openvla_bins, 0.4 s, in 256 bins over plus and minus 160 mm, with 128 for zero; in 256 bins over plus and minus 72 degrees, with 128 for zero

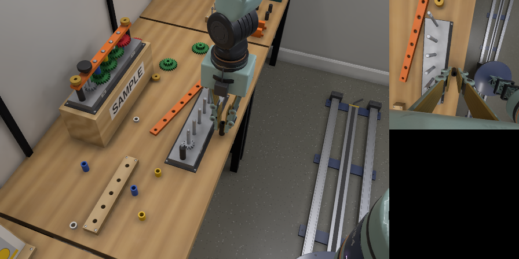R 82 -20 1070, 0 63 78, 94 28 -22, 16. Camera 878, 0 -62 -78

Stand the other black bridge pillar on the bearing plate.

125 79 114 128 128 128 0
